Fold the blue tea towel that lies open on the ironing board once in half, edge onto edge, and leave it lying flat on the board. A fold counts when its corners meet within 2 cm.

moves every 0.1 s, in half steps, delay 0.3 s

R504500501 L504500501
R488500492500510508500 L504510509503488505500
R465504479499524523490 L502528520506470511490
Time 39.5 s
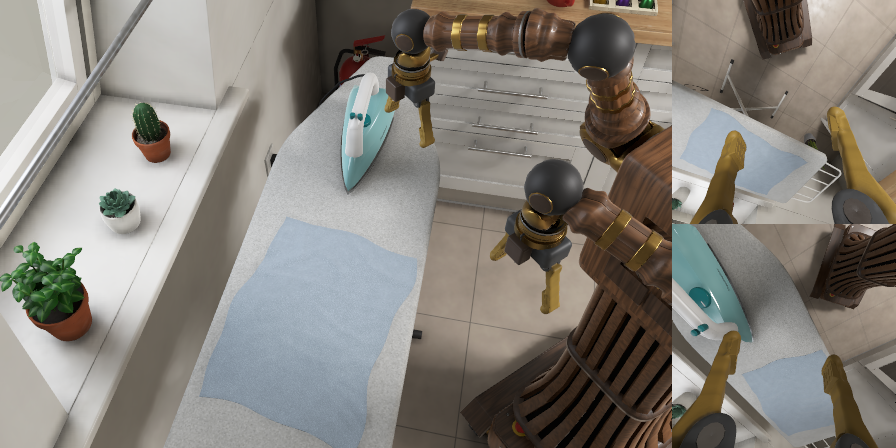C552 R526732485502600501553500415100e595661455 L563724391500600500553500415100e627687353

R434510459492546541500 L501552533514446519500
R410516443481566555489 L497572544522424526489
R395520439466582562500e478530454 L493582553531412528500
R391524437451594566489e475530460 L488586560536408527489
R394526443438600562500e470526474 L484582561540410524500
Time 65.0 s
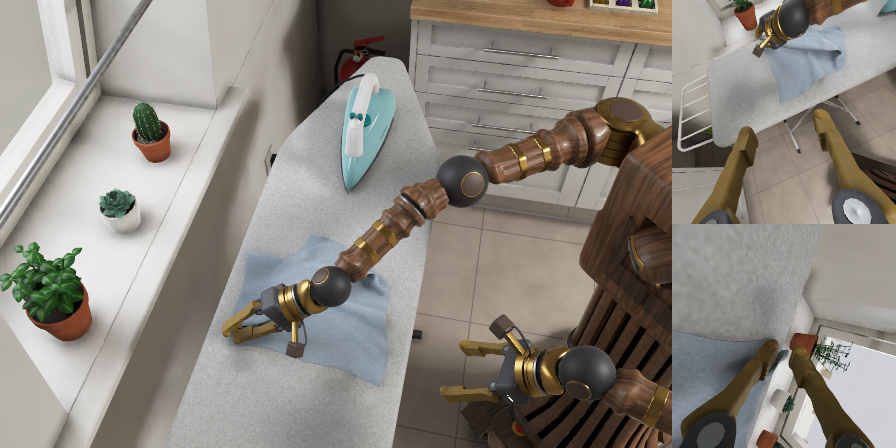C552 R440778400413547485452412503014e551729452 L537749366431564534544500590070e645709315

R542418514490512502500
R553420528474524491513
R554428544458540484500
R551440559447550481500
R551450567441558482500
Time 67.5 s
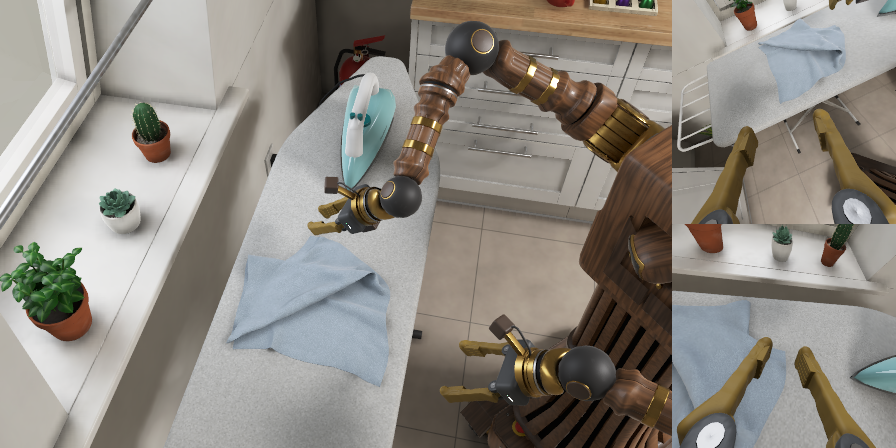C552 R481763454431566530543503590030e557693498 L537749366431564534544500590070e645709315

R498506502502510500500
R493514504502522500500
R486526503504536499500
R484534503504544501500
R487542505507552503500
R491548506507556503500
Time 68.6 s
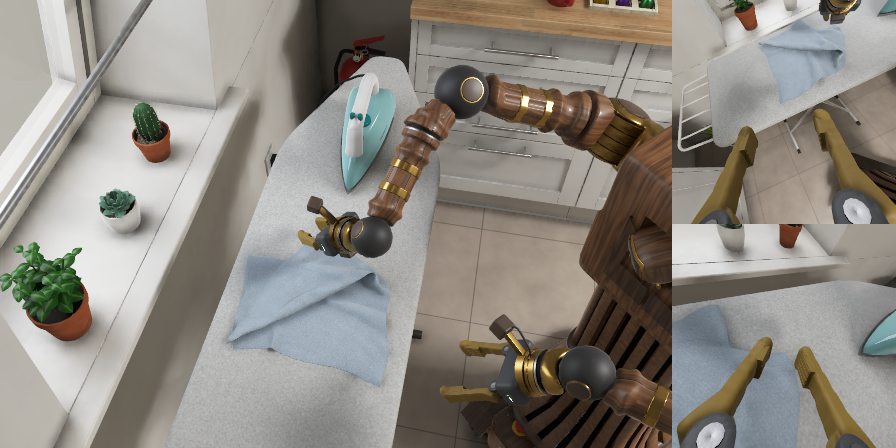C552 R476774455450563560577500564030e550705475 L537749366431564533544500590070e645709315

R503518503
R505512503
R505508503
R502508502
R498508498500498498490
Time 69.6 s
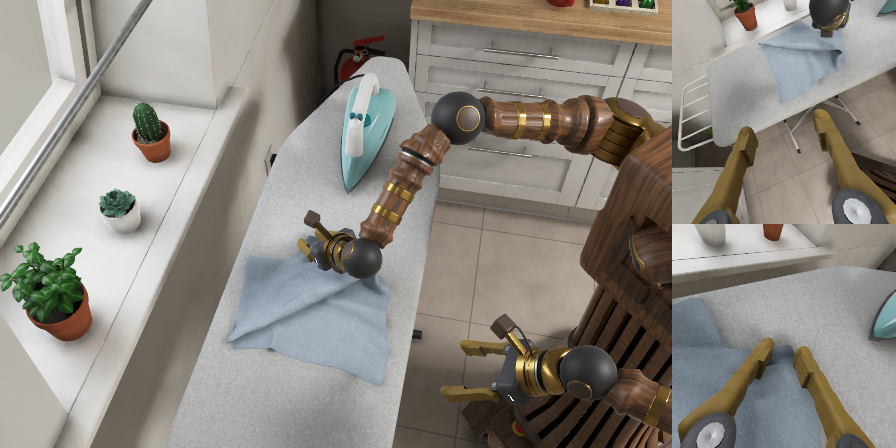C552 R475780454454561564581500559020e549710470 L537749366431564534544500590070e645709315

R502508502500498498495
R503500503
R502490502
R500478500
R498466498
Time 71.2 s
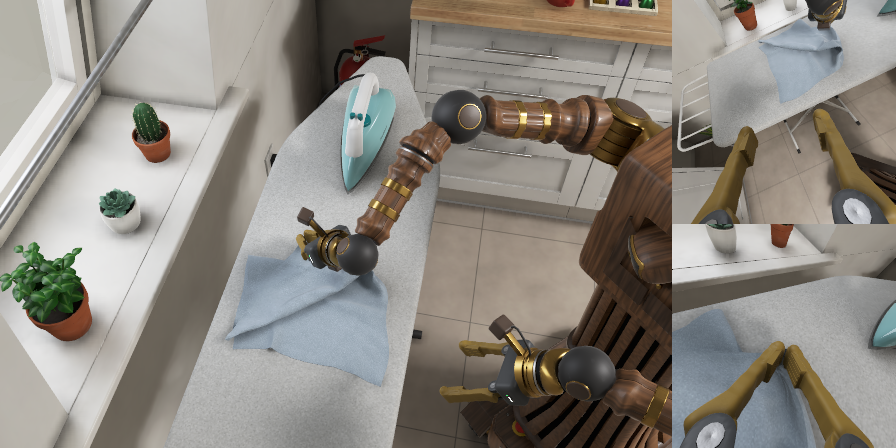C552 R472773451449561561577500564002e550705471 L537749366431564534544500590070e645709315

R510448453529428484500
R515452448531426483500
R521458444532426487500
R525462444532426489500
R530468440533426491500
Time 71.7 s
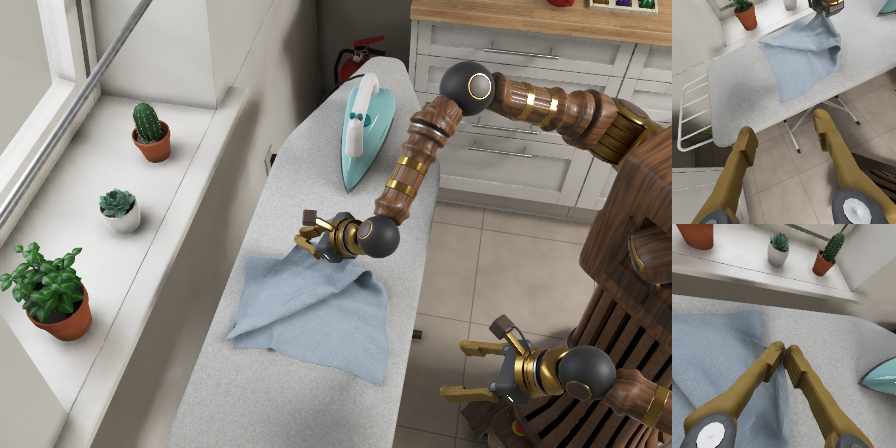C552 R473762442431560542540483590002e554695478 L537749366431564534544500590070e645709315

R532474438535426492500
R535480435536426494500
R537486435536424498500
R541492434535424501500
R543496434535426503500
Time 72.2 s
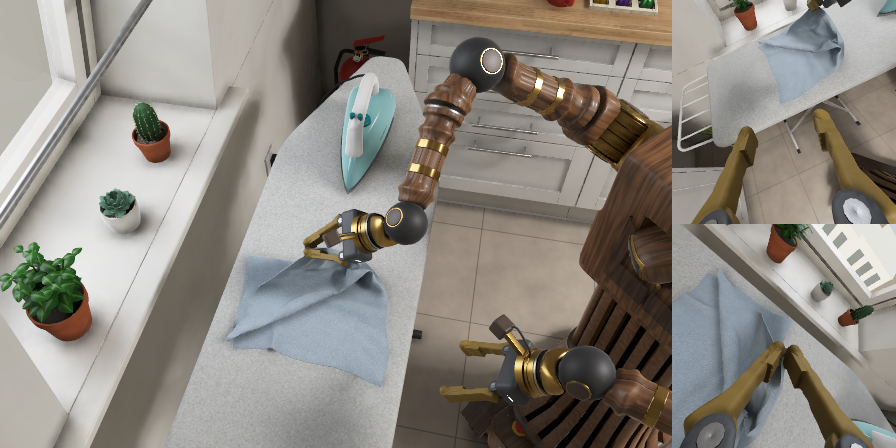C552 R478755429420558515487459590002e558688483 L537749366431564534544500590070e645709315

R545502431536426505500
R547508431537426509500
R547514433535426511500
R547520435534426513500
R545526435532426516500
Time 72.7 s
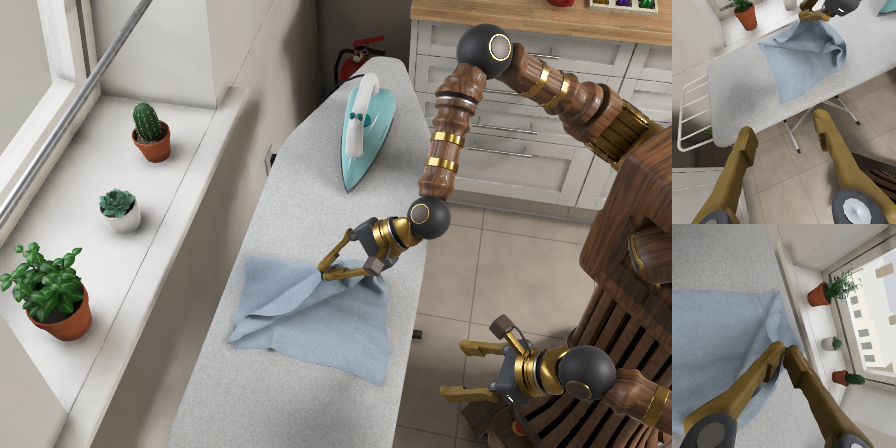C552 R486754415419557486446438557002e560684485 L537749366431564534544500590070e645709315

R545534435530426518500
R544540437531426520500
R544544439529428520500
R540544447525434521500
R534542456521442520500
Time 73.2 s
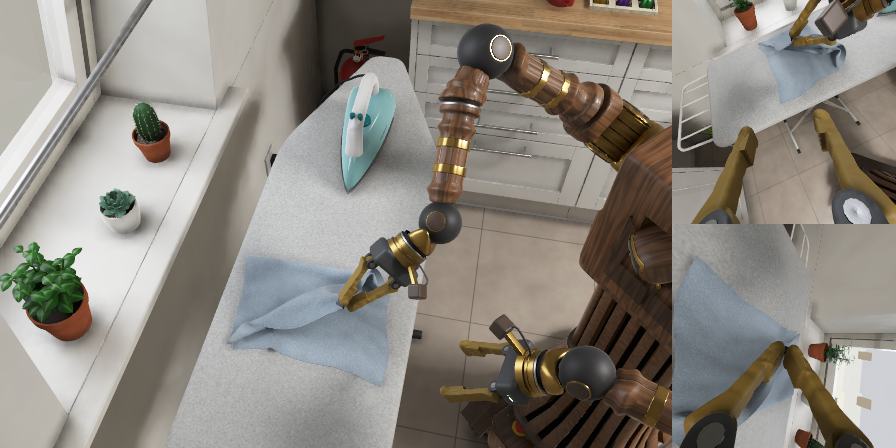C552 R495759400428555458437423507002e559686484 L537749366431564534544500590070e645709315

R524536468516454517500
R518528478511466512500
R512516487506478507500
hold
hold
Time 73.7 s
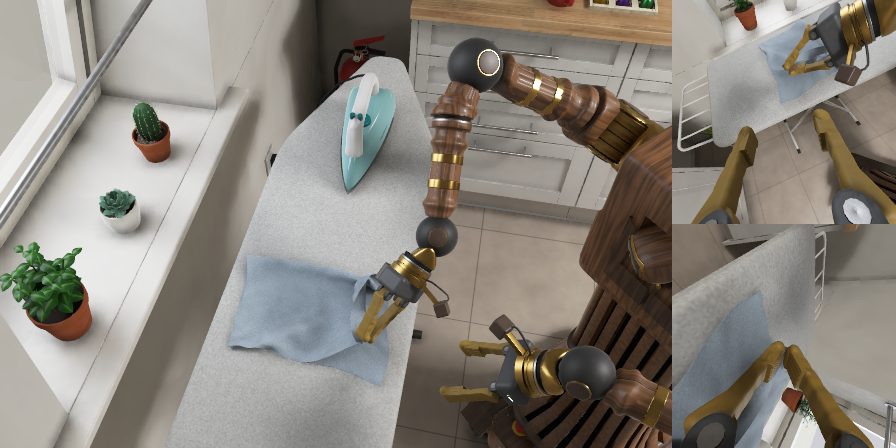C552 R501768390443554439454417469002e555692483 L537749366431564534544500590070e645709315

hold
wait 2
R505500493
R507506484
R509514474
R508522470
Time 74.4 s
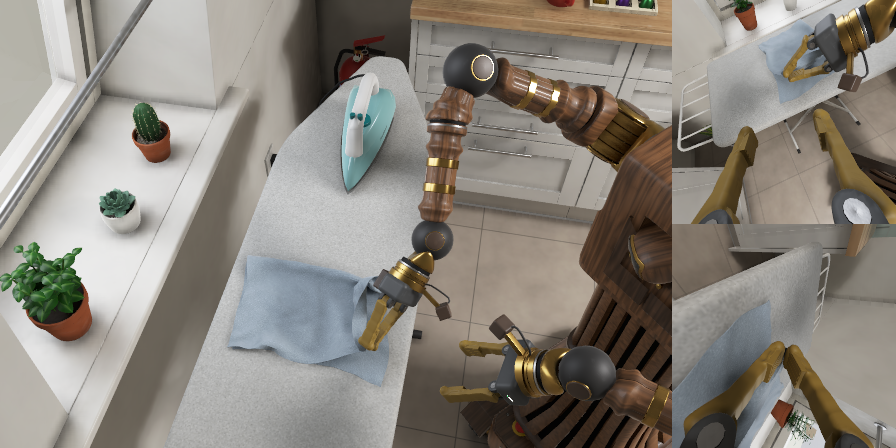C552 R502770388446554436458416464002e555693483 L537749366431564534544500590070e645709315

R507528474
R506530480
R504526489
R503520495500500500513
R502512500
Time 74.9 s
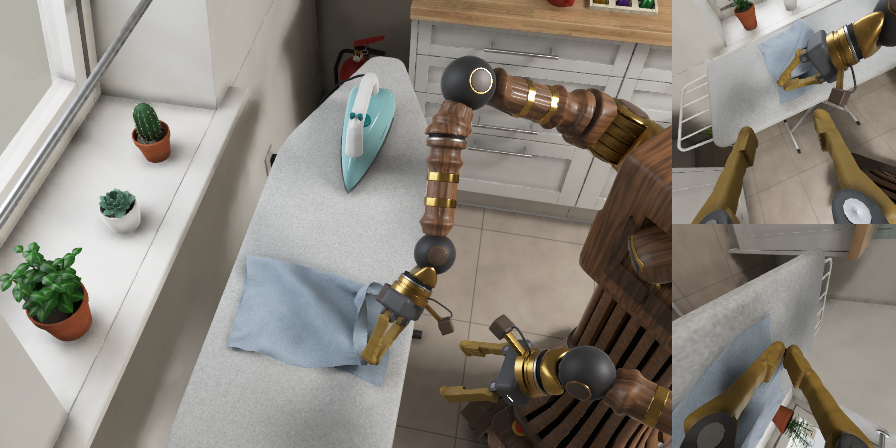C552 R503775382446554436458416464002e553697477 L537749366431564534544500590070e645709315

R502506502
hold
hold
hold
hold
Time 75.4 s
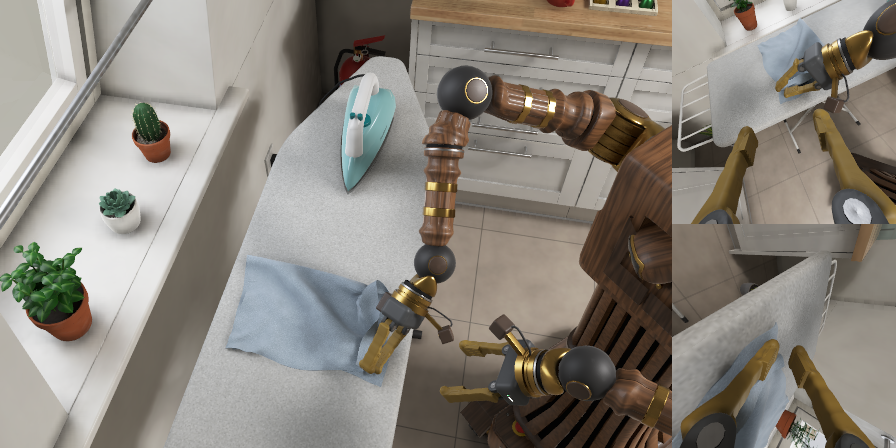C552 R503778381446554436458416464015e552700476 L537749366431564534544500590070e645709315

R510494500
R520488496
R529474494
R534460495500500502510
R535438501
R535424509500502500516
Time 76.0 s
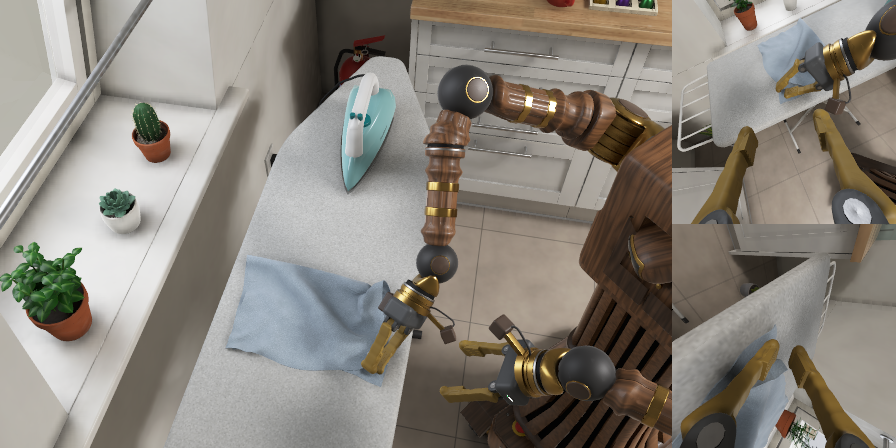C552 R505776380446554436458416464015e553698476 L537749366431564534544500590070e645709315

R532412518
R531410522502500500508
R525412523502500500500
R523418522500500500509
R519430521
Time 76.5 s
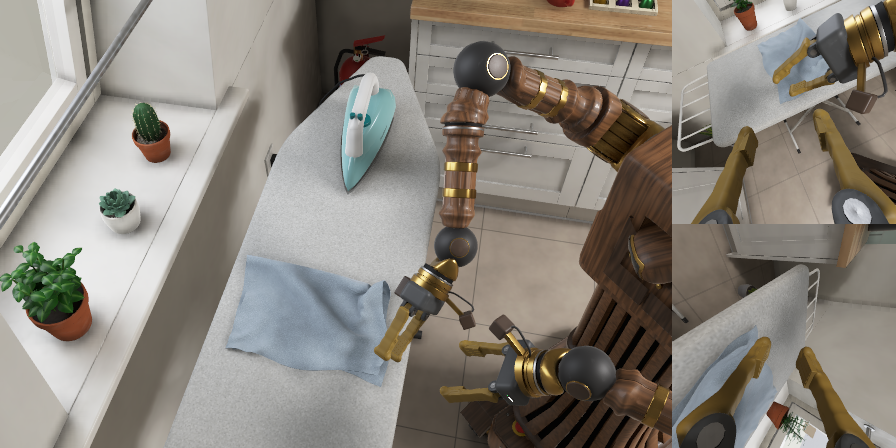C552 R512761382445554436458416465041e560684478 L537749366431564534544500590070e645709315

R514444517500500500500
R509464512
R506482507
hold
hold
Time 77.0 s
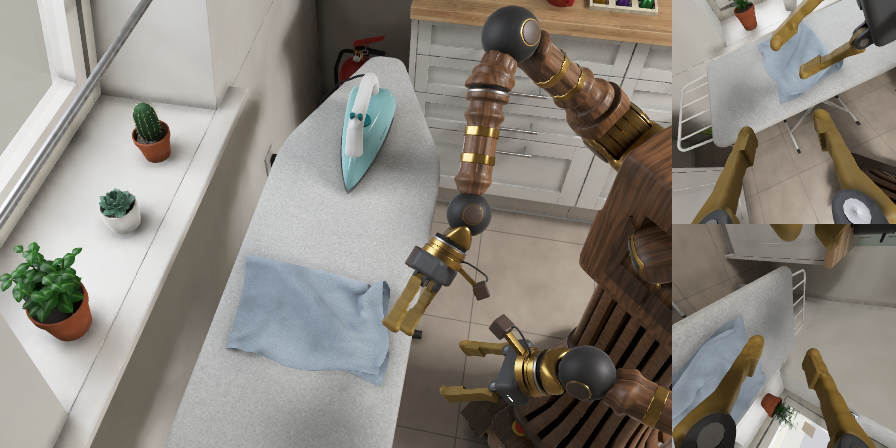C552 R515747386446554436459416464050e570673482 L537749366431564534544500590070e645709315

R492506520500502500460
R479514537502502500460
R464524563502502500460
R453532577504502501467
R446540591504502501500
R441548596504504501500
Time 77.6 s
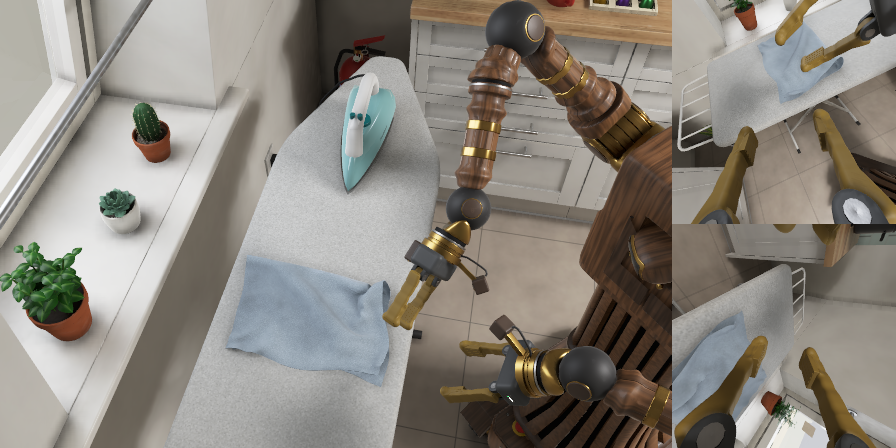C552 R513748389446555436458417464024e569674485 L537749366431564534544500590070e645709315

R440554601504504501500
R441560598504504501500
R445568596504504501500
R449574589504504501500
R458578572
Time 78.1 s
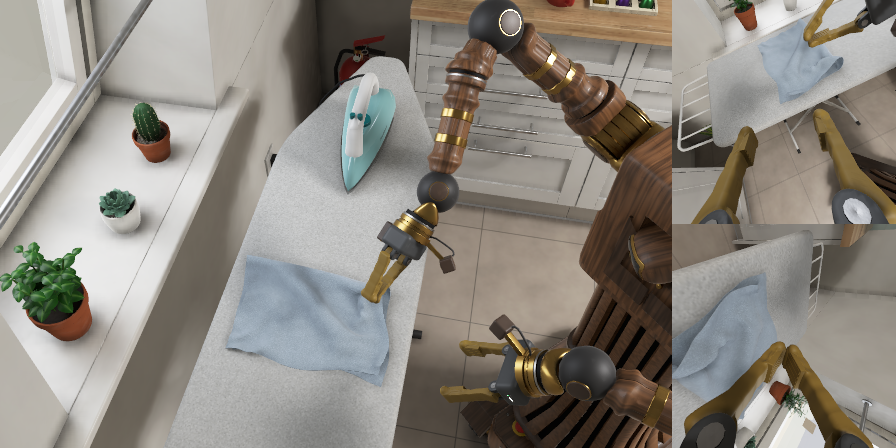C552 R501757407444556439458417462000e564683500 L537749366431564534544500590070e645709315

R469576556
R483566536
R494552522
R510532508
R523514501
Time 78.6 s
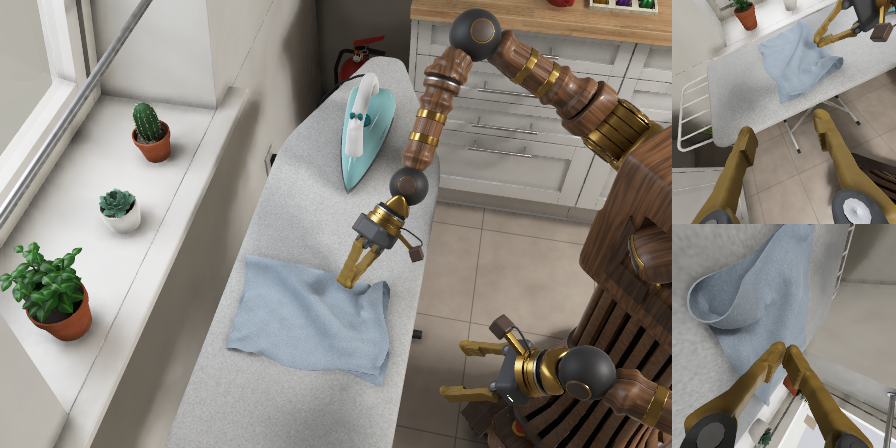C552 R491773422443557441458418461000e558698510 L537749366431564534544500590070e645709315

R536502496
R544498495
R549498492
R551498491
R553498491
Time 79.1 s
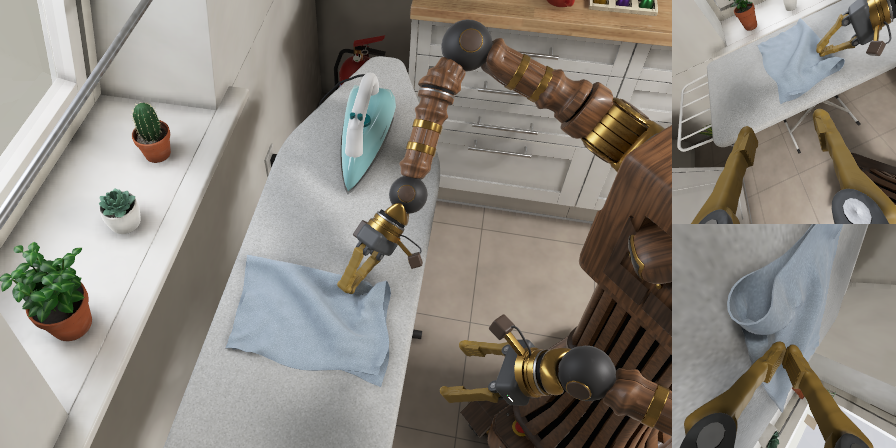C552 R494779423443557441458418462000e558702512 L537749366431564534544500590070e645709315

R554498493
R554498493
R554498493
R554498493
R551496491
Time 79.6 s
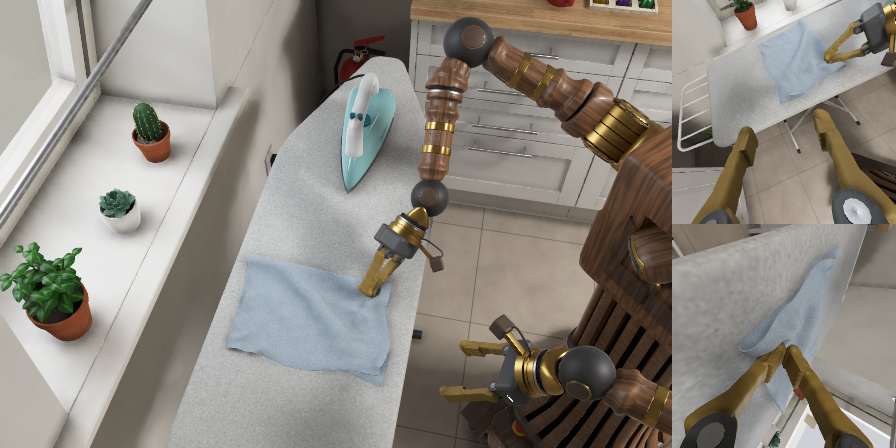C552 R505779421443557441458418462000e558701513 L537749366431564534544500590070e645709315

R543480491
R530460489500502498500
R510440488494516489500
R487428486485532477500
R455426483472554465500
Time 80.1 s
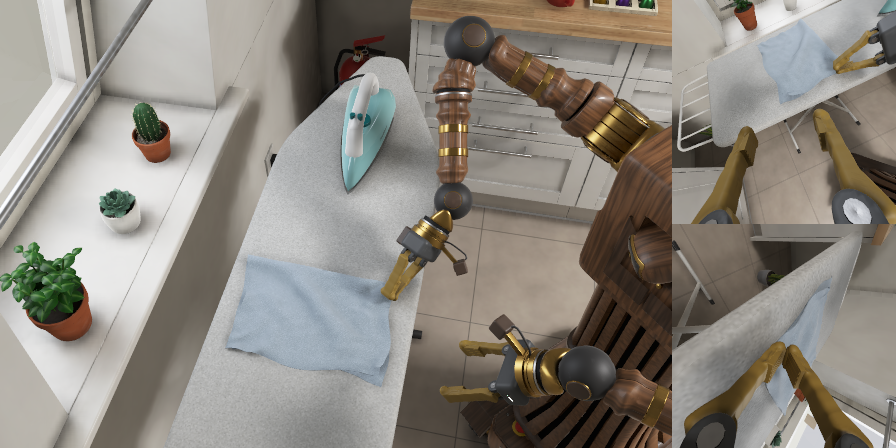C552 R515778419443557441458418462000e559699513 L537749366431564534544500590070e645709315

R431430482463568459520
R412440482456578456500
R404450484454582457528
R401462484452584459500
R397470485451586463510
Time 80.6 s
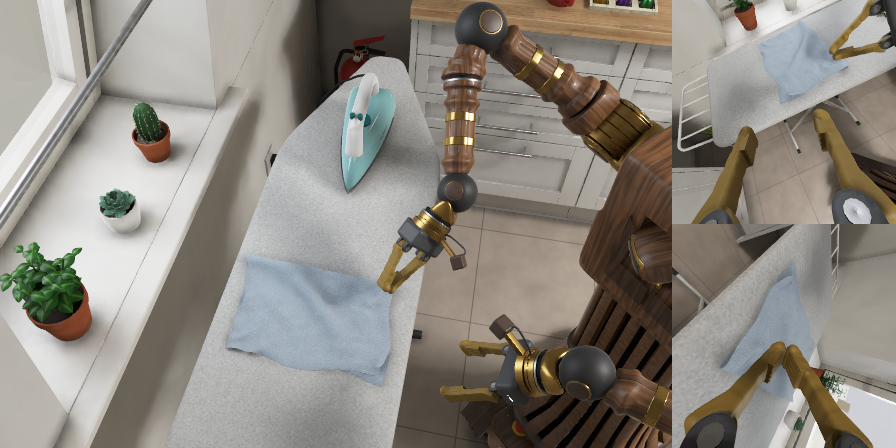C552 R507764415438561451434425492008e562688505 L537749366431564534544500590070e645709315

R395480488450586468500
R393488488447588472511
R394498490446588477500
R396506492447588481511
R401512495450584484500
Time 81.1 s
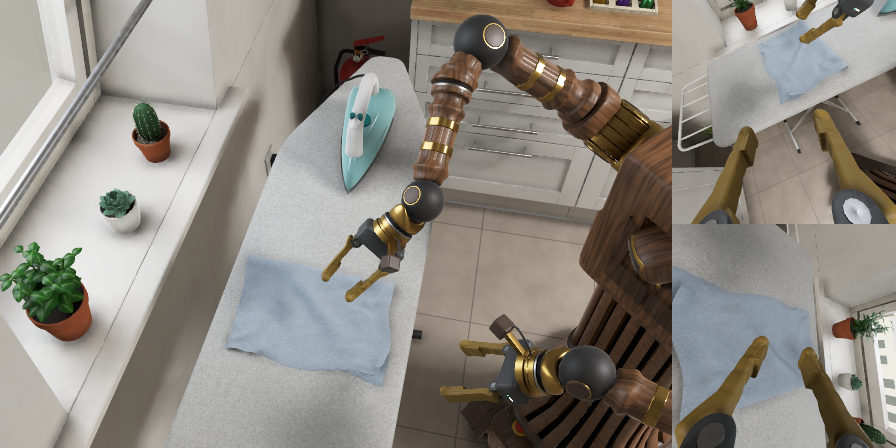C552 R485757411431566469432455557043e558688490 L537749366431564533544500590070e645709315

R409518497453578490511
R422520498464560493500
R436522499475540499500
R460516502488520501500
hold
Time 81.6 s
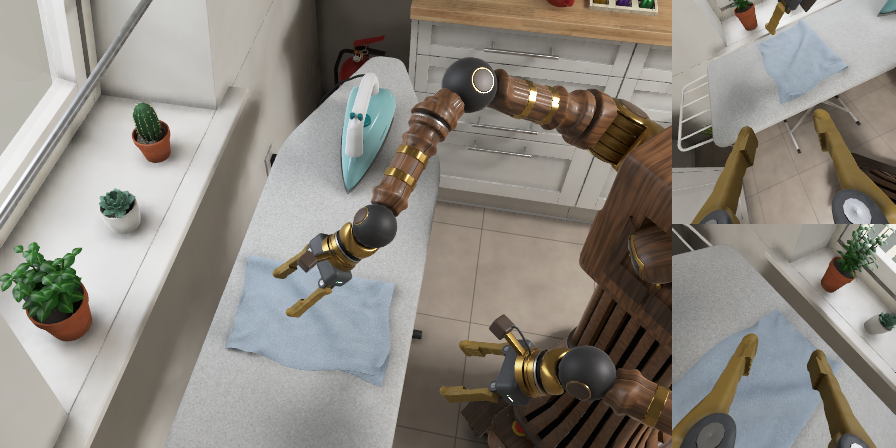C552 R463758408427568488477492597070e552699472 L537749366431564533544500590070e645709315

R500502508500502502500
R506498507
hold
R507498505
L496504509500500500460
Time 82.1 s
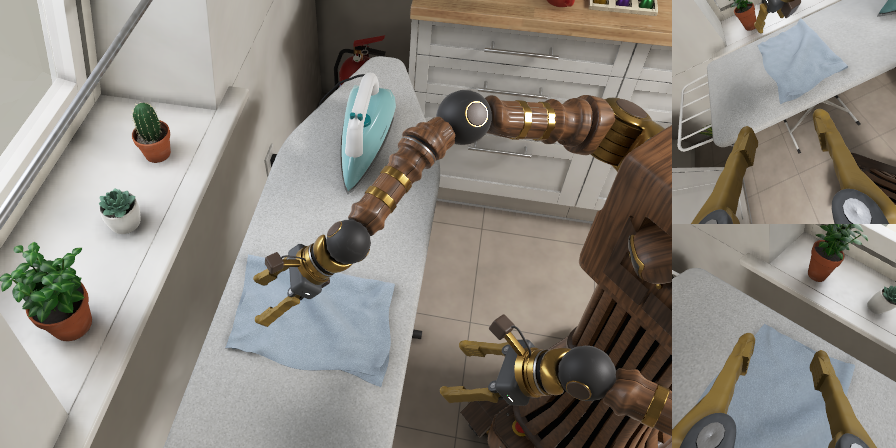C552 R455761408427568492490500599070e551705467 L537749366431564534544500590070e645709315

L481510518500498500460
L464522530500496500460
L446534542500494500460
L433542549500494500468
L424548557500492500500
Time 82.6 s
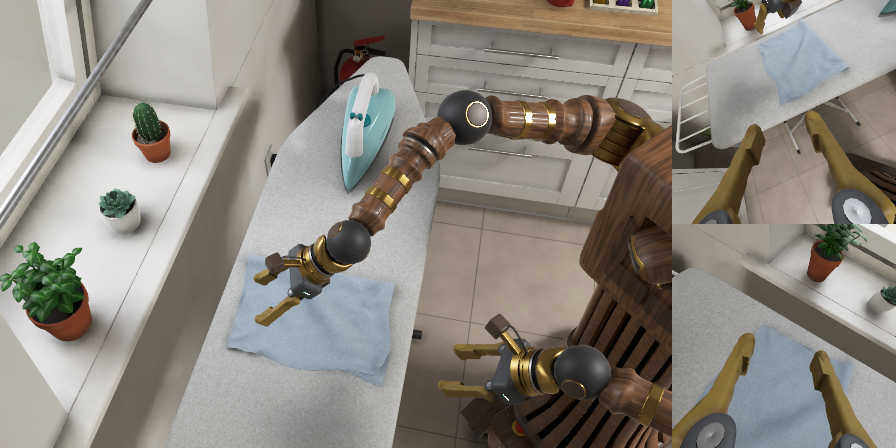C552 R455761408426567493490500599070e551705466 L534751368431564533543500590032e642710317

L419554560498492500500
L419560560498490500500
L420564558498492500500
L424568555500492502500
L433568549500492502500
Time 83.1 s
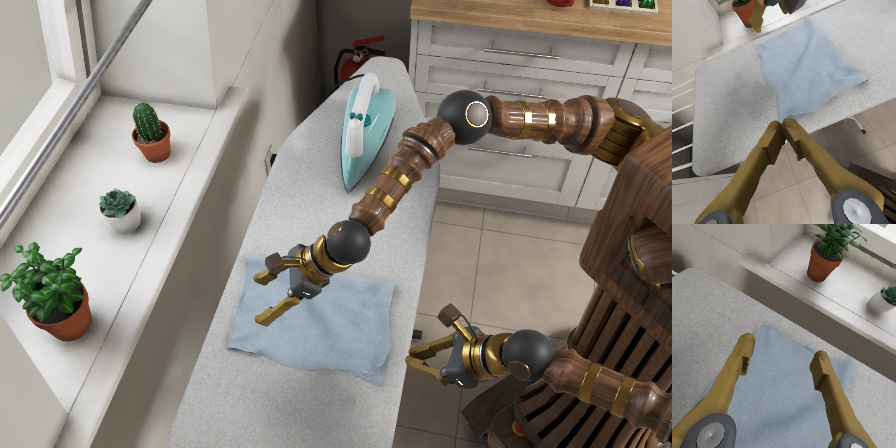C552 R455761408426567493490500599070e551705466 L517761379430565530539500592000e626715332

L446564542
L464554530
L480544521
L494532511
L504522507
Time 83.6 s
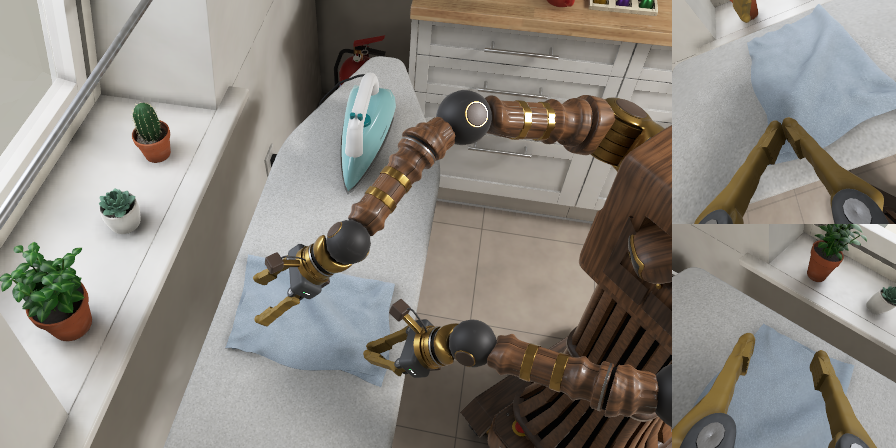C552 R455761408426567493490500599070e551705466 L502775388429565527535499594000e614727350

L509514504
hold
L512502499
L511502496
L514502491
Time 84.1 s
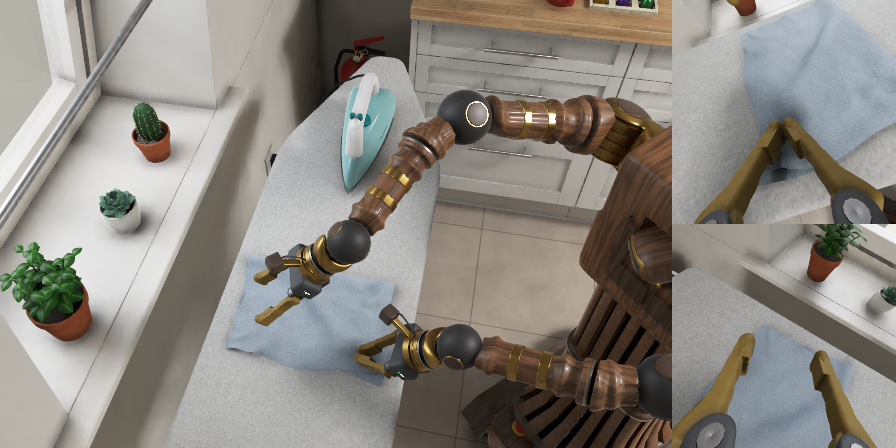C552 R455761408426567493490500599070e551705466 L499780389428564527535500594000e613731353

L515502485
L514502481
L514502481
L513502485
hold
L513498493
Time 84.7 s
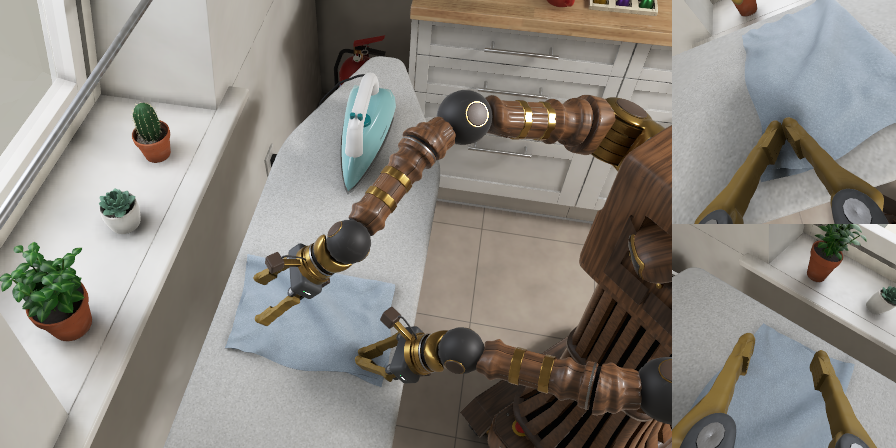C552 R455761408426567493490500599070e551705466 L500780387428564527535499594000e613731351

L514490497
L514476497
L516456499
L522434499498500500530
L532418495
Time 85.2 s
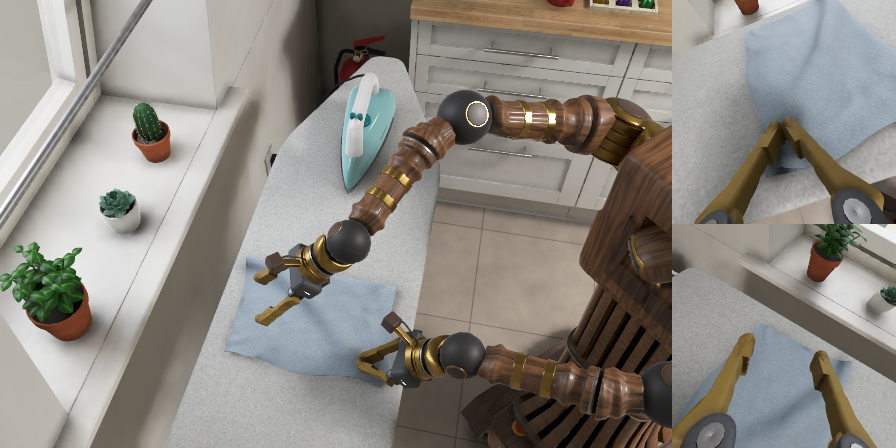C552 R455761408426567493490500599070e551705466 L500780385428564527535499594000e614731350

L541414491500500500540
L550418485500500500540
L554430484500500500540
L552444485498500500537
L543462491
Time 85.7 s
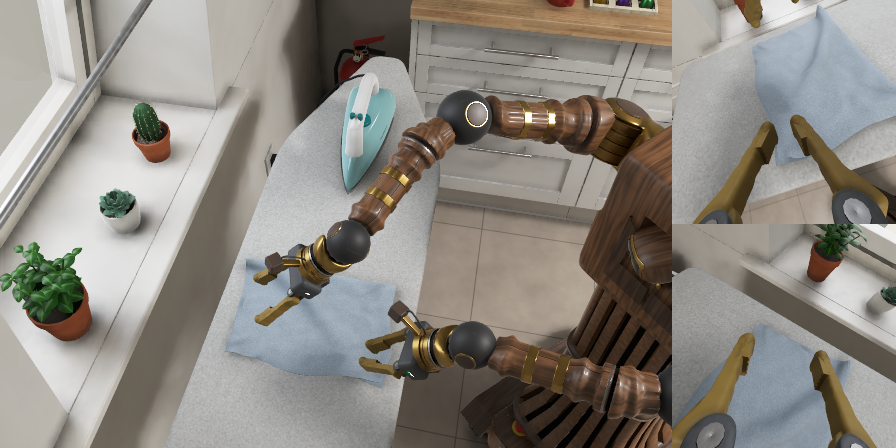C552 R455761408426567493490500599070e551705466 L504767384428565526534500594038e618720343

L528480496
L515492501500500500500
hold
hold
hold
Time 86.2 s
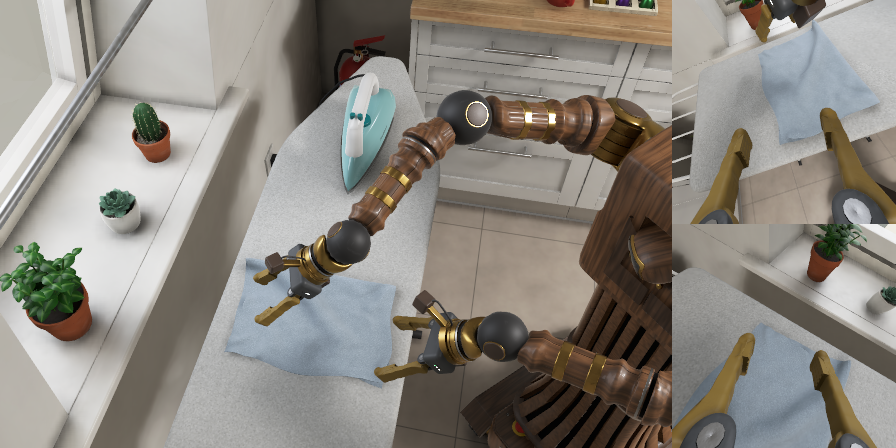C552 R455761408426567493490500599070e551705466 L512758381428565526534500594085e623713337

hold
hold
hold
hold
hold
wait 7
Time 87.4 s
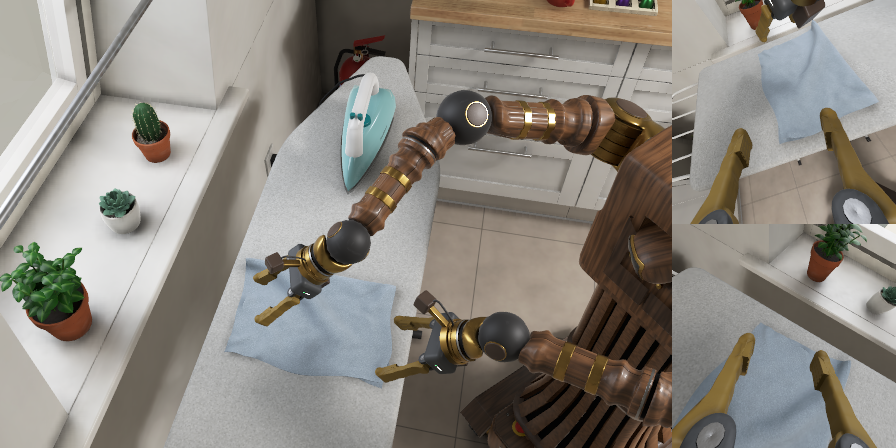C552 R455761408426567493490500599070e551705466 L512758381428565526535500594085e623713337

hold
hold
hold
hold
hold
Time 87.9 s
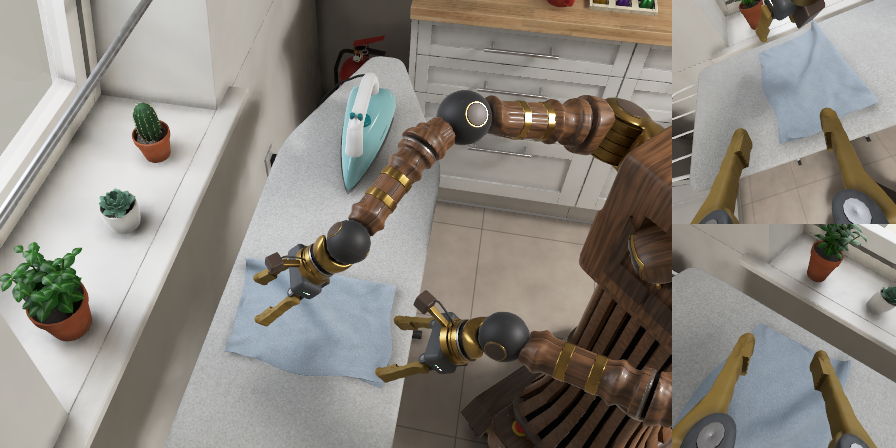C552 R455761408426567493490500599070e551705466 L512758381428565526535500594085e623713337

done
